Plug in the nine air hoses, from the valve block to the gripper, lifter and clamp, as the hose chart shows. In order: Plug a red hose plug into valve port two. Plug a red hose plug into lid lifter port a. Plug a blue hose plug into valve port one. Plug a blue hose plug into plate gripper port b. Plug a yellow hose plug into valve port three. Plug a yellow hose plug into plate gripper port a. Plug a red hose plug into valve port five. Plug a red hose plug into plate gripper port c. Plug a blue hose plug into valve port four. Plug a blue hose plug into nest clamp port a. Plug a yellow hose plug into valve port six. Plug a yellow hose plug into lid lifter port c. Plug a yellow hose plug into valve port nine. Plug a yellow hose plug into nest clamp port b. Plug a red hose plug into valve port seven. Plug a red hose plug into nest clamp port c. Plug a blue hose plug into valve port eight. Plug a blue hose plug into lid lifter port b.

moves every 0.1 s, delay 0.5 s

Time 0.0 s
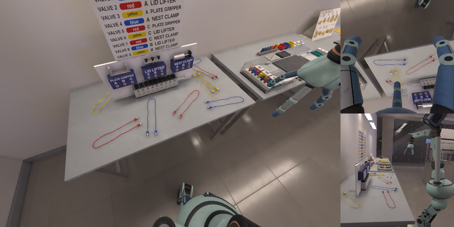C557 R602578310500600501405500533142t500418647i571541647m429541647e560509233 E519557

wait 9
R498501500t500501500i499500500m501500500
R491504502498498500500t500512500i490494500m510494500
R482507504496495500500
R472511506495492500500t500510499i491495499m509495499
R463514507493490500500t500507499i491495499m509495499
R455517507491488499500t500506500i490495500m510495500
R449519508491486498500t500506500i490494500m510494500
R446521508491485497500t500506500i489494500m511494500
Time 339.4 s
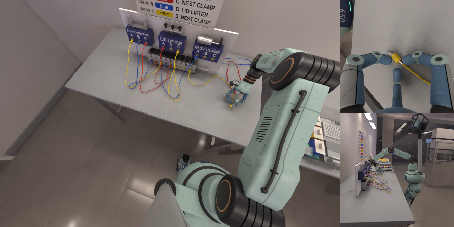C568 R599663327468579447541562567024t500480632i517510633m482510633e588563296 E518568

R500503500
R499506500
R500506500
R500504500
Rt500504500i496499500m504498500
R500502499500500500500
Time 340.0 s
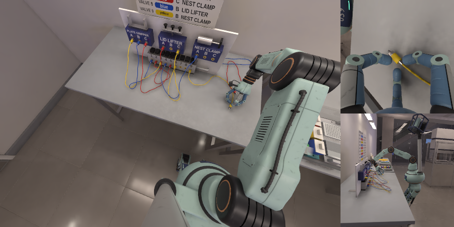C568 R599663327469579447541561568024t500480632i517510633m482510633e588563297 E518568

Rt500504500m505498500
Rt500504500i496499500m505498500
Rt500504500i496499501m505498500
Rt500499500i496499501m505498500
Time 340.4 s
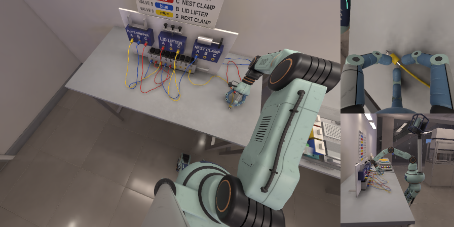C568 R599665327469579447541561568023t500480632i517508632m482509632e588564297 E518568

Ri496499500m505498500
Ri495498500m501500500
Rt500501500i498500499m501500499
Rt500503499i496499497m504498497
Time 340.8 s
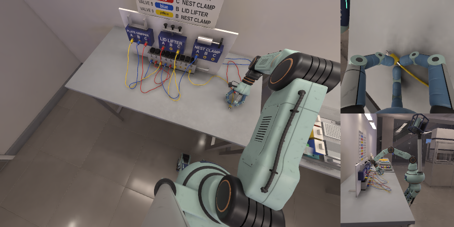C568 R599665327469579447541561568013t500485632i513506632m488507633e588564297 E518568

R500502500t500504498m505498496
Ri496498497
Rm504498497
hold
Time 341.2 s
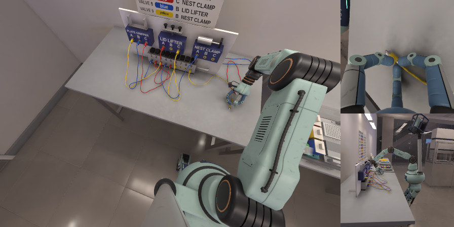C568 R599665327469579447541561568009t500484632i509504633m491505633e588564297 E518568

Rt500502500
hold
hold
R500496500i495499497m505498497
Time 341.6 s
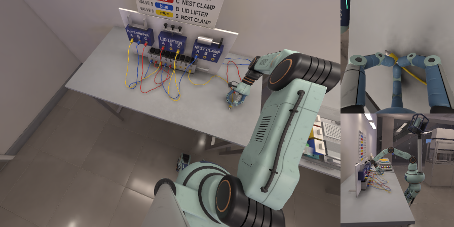C568 R599665327469579447541561568007t500486631i509504632m491505632e588564297 E518568

R500492500
R500489500t500503500m505497497
R499486500t500503499i494498496m506497496
R497481500500497499500t500504498i493497495m507496495
R494479499500493498500t500504498i492497495m508496495
R491480499501487496500i491497494m509496494
R488483498501482495500t500503499i490497494m510497494
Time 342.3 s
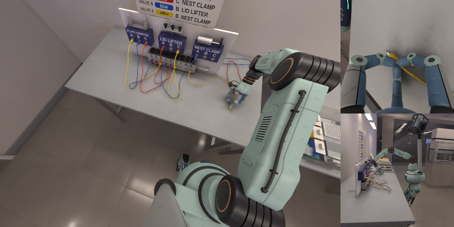C568 R599663327469579447541561568006t500487631i509504632m491505632e588563296 E518568

R485485498501477494500t500503499i489497493m511496493
R483487498502474494500t500504499i489496493
R482488498502473494500t500504498i488496492m512495492
R482488498501472494500t500505497i487495490m513495490
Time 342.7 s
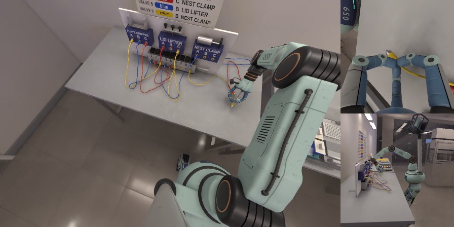C568 R597656327473580446538560570003t500490630i509503632m492503632e585557295 E518568

R483488499501472495500t500506497i486495490m514494490
R484488499500473495500m514494489
R484489499500472495500
R483490499500472496500t500506496i485494489m515494489
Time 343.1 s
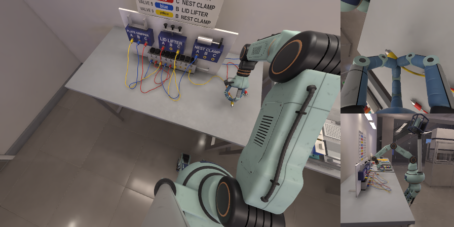C568 R592649326498583444518556581002t500492630i509502632m492502632e574547293 E518568

R483490501500472497500
R484490504500473497500
R484491506500473497500
R483492506500472497500
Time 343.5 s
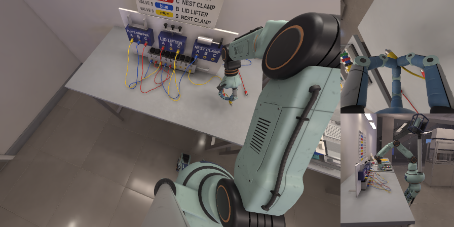C568 R585644325528582451488554583001t500492630i509502633m492503633e561538289 E518568

R483492506499472497500
R483491507499472497500
R484491508499472498500
R484491507499472498500
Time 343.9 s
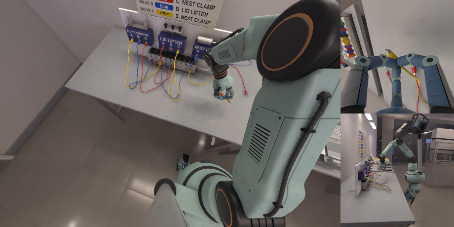C568 R579640326550580468457556571001t500492630i509502633m492503633e552530283 E518568

R483491507499472497500
R482490508499472497500
R482491508499473497500
R482491508499473497500
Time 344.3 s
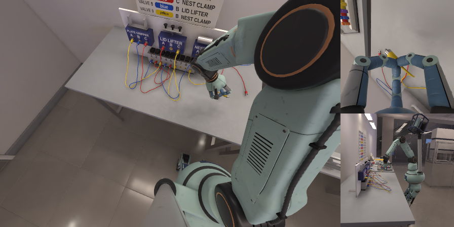C568 R572636330563577492434559547001t500492630i509502633m492503633e546525277 E518568

R482491509498472497500
R483491510498472496500
R484493513499472496500
R484494515499473495500
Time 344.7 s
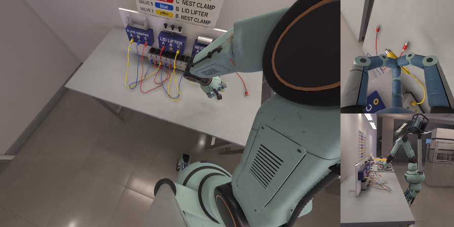C568 R564632334564575518423563515001t500492630i509502633m492503633e543519269 E518568

R485495517498473494500
R485495519498472494500
R486496521498473493500
R488497524498474493500
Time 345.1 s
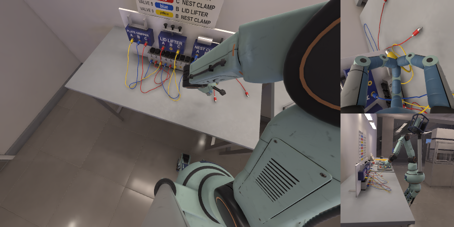C568 R556628339556572542428567481001t500492630i509502633m492503633e543515263 E518568

R492499530498477494500
R498501534499483495500
R503502534500490497500
R507503531500495499500
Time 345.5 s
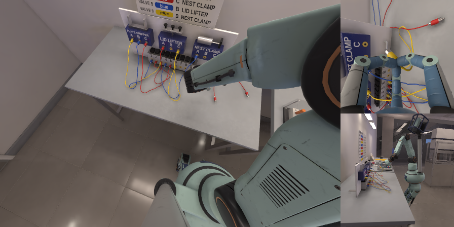C568 R549625347540569560449571453001t500492630i509502633m492503633e545514260 E518568

R508503523
R506502516
R503500508
hold
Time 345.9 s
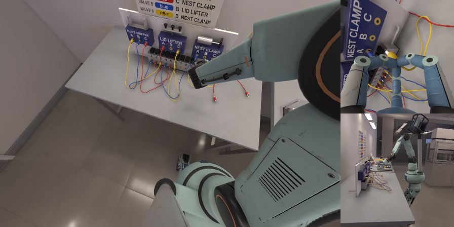C568 R545625360526568569475574437001t500492630i509502633m492503633e546516264 E518568

hold
hold
R500500502499501500500
R500499505498502500500
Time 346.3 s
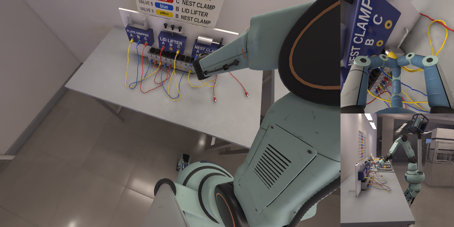C568 R548626370523568570478573436001t500492630i509502633m492503633e547519269 E518568

R500498506498502500500
R500498506498502501500
R501499505
R501500506
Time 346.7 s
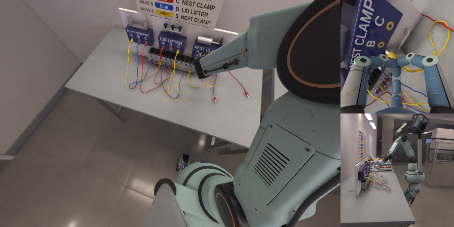C568 R548626371523568570478574436001t500492630i509502633m492503633e547519270 E518568

R502500506
R502500506
R502500506
R503500506
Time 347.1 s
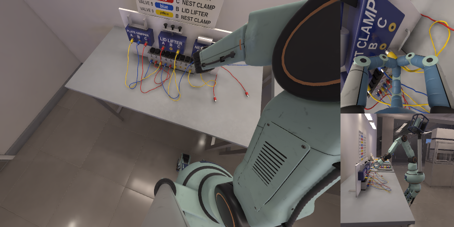C568 R548625373525570567475571434001t500492630i509502633m492503633e547520271 E518568

R503499507
R503499508
R504500510t500506496m515493488
R505500511
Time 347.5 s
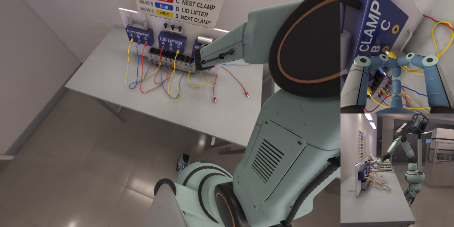C568 R549625376525570567475571434001t500492630i509502633m492503633e547521272 E518568

R504500511
R504501510
R503500508
hold
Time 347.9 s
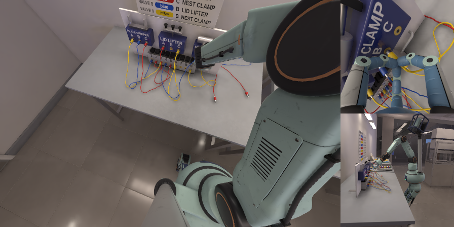C568 R550625378525570567475571434001t500493630i509504633m492504633e547522274 E518568

R502501504
R501501500
R500500497
R499500495
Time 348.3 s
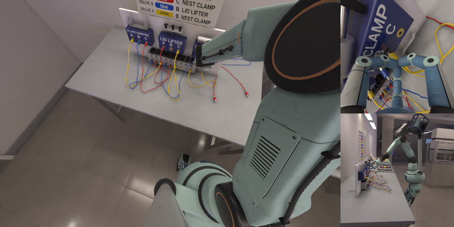C568 R550625379525570567475571434001t500494629i509505633m492505633e548523275 E518568

R499500496
R499500497
hold
hold
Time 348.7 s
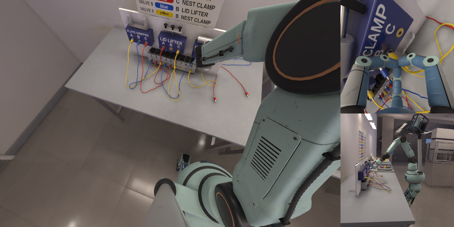C568 R550625378525570567475571434001t500493630i509504633m492504633e547522274 E518568

R500500499
hold
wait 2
R500500500
hold
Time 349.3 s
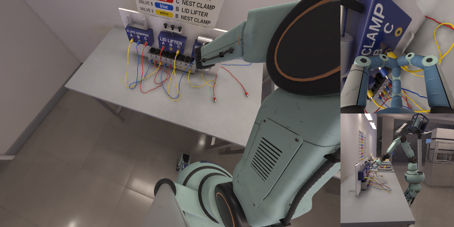C568 R550625377525570567475571434000t500492631i508502634m492503634e547522273 E518568

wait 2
Rm515493488
R500499499t500501498i491498492m509497492
R499499498t500493501i502504497m498503497
Rt500488502i508508499m491507499
Rt500489503i510508500m490508500
Rt500494501i508506501
Ri504502501
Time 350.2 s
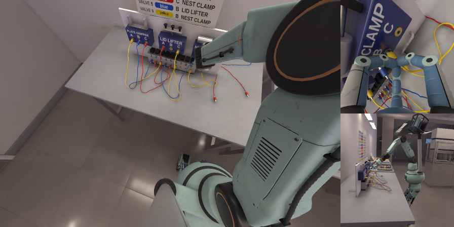C568 R550626378525570567475571434000t500492631i508502634m492503634e547522274 E518568

Rm499501500
hold
R501500501
Ri499500500
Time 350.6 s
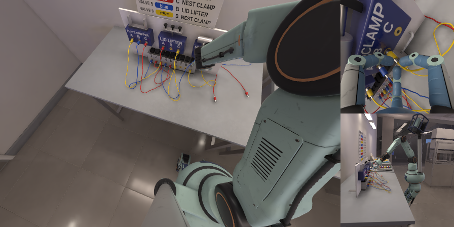C568 R550625377525570567475571434017t500482632i514508632m486508632e547522273 E518568

hold
hold
R499498499
R499496497
R498493495
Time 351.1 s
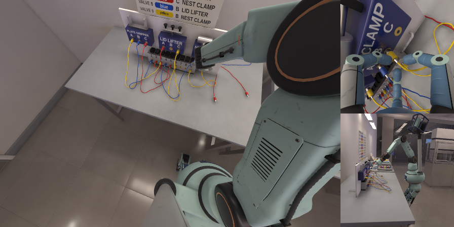C568 R550625377525570567475571434025t500480632i518510633m482510632e547522273 E518568

R498491493
R497490492
R497491492
R498495495
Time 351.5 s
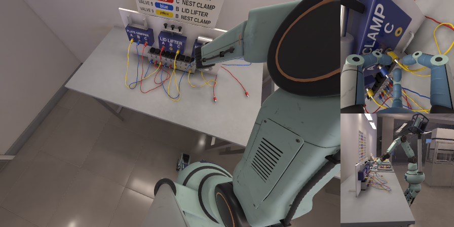C568 R550625377525570567475571434024t500480632i517510633m483510632e547522273 E518568

hold
hold
R499500499t500498500i501501500m499500500
R497497491t500490501i509505500m491505500
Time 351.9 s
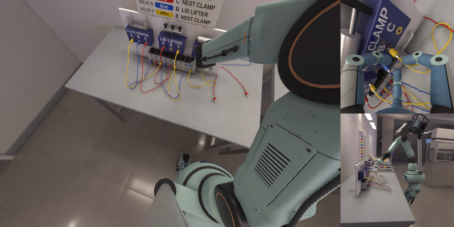C568 R549621374525570567475571435024t500480632i517510633m483510632e547519270 E518568

R494494482499501500500
R492492473t500493500m493504500
R493493467499503501500
R502498466497510504500
R513504469495516506500
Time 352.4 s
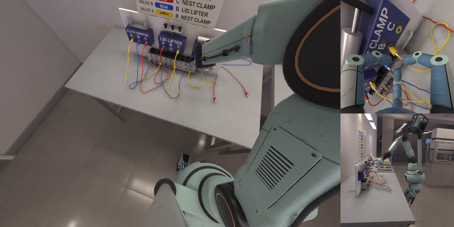C568 R548620372525570567475571434025t500479632i518511633m482510632e547518268 E518568

R519509478493519507500
R522513485491520508500
R522516488491520509500
R521516489491520509500
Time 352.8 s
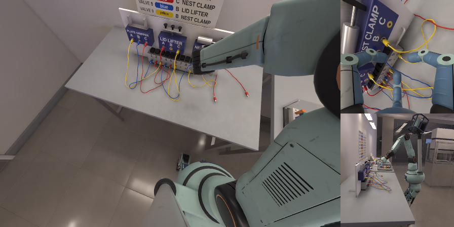C568 R545617360527571565471570435044t500470633i526515633m474515632e547513260 E518568

R520517489491520510500
R519517490492519510500
R519517491492519510500
R519516490493519511500
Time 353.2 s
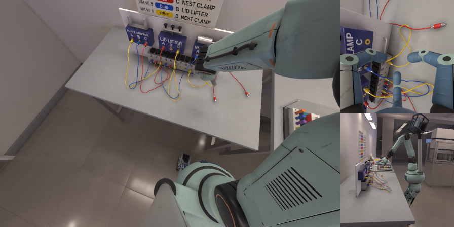C568 R554621350534581548446559440044t500470633i526515633m474515632e548512257 E518568

R518518491493519512500
R516518492493518512500
R515519492493518512500
R514518493494518512500
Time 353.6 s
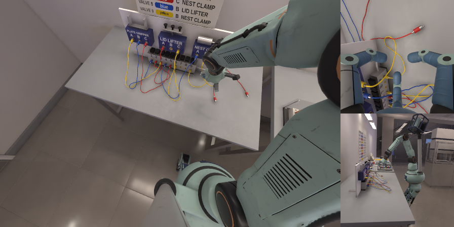C568 R562629345532591528422542453044t500470633i526515633m474515632e551515262 E518568

R512519494495516512500
R510519495497514511500
R508521496498511508500
R506523497498507506500
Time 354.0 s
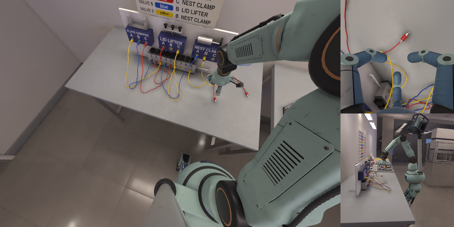C568 R569637341520597511406522474044t500470633i526515633m474515632e556518268 E518568

R503520498499504504500
R502514499500503502500
R501507499
hold
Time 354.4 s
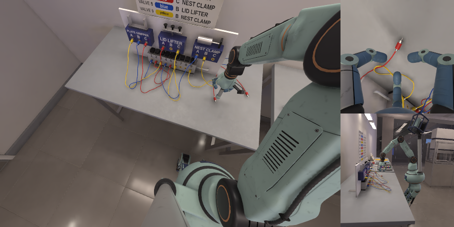C568 R574646338504600501400504496044t500470633i526515633m474515632e562523274 E518568

hold
hold
R499508499500495500500
R498515498500490499500
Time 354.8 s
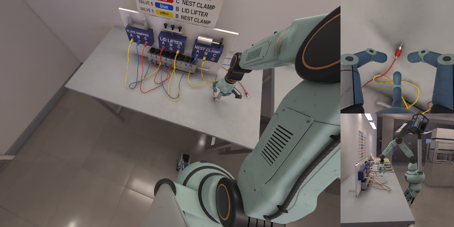C568 R575653337499600500400499503044t500470633i526515633m474515632e565527279 E518568

R498518498500488499500
R499518499500489500500
R500516499500493500500
R500511500
R500508500
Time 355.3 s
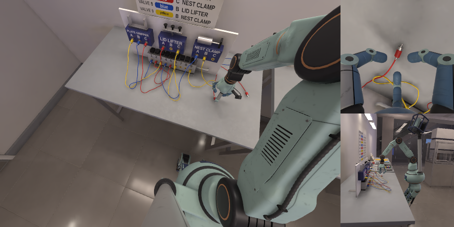C568 R575655337499600500400499500044t500470633i526515633m474515632e565528280 E518568

R500505500
R500503500
hold
R500500500
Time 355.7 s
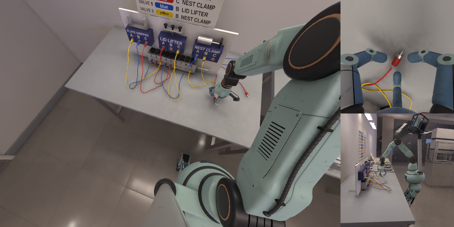C568 R575663336500600500401500485044t500470633i526515633m474515632e565532283 E518568

hold
hold
R500501500500499500500
R500502500500498500500
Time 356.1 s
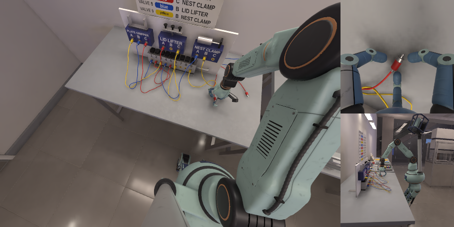C568 R575665336500600500401500484044t500470633i526515633m474515632e566534285 E518568

R500504500
R500505500
R500505500
Rt500502500i496497500m504498500
hold
Rt500506500i496498500
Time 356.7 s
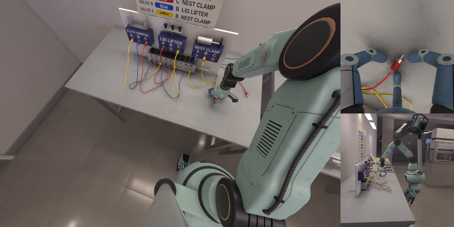C568 R575666336500600500401500483044t500470633i526515633m474515632e566534285 E518568

Ri496498500m504498500
Rt500504500i496498500
Rt500503501m503498501
Ri496498501m503498501
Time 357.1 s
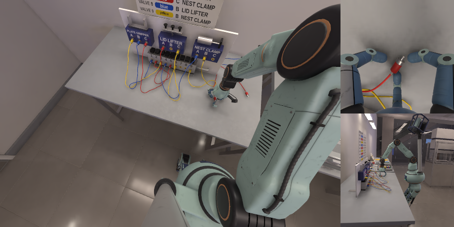C568 R575667337500600500402500483043t500471632i525515632m474515632e566535286 E518568

Rt500503501i496498501m503498501
Rt500503500i496498500m504498500
Rt500504500i496497500m504497500
Rt500504500i496497500m504497500
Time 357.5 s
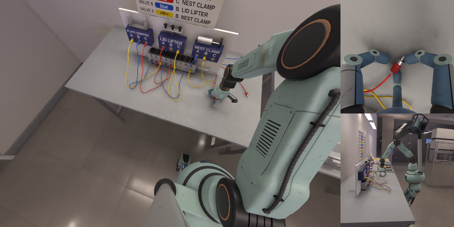C568 R575667337500600500402500483032t500476632i520512632m479512632e566535286 E518568

Rt500504500i496497500m504498500
R500502500t500499500i500500501m501499500
Rt500501498i498499498m502499498
Rt500503498i495497497m504497497
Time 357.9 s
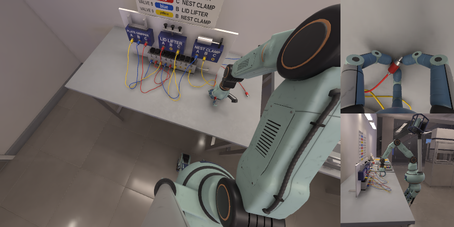C568 R575667337500600500402500483023t500480633i516509633m483510632e566535286 E518568

R500501500t500505497i493496495m506496496
Ri494496496m505497497
Rt500505498i495495497m504497498
hold
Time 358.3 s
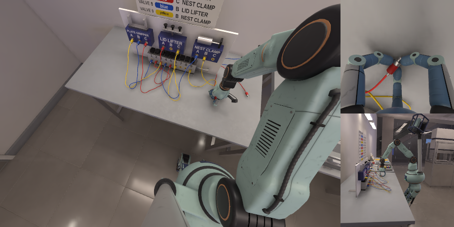C568 R575667337500600500402500483017t500482633i513508633m486508633e566535286 E518568

Rm502497499
Rt500504499i499496499m500498500
hold
Rt500503499i499495498
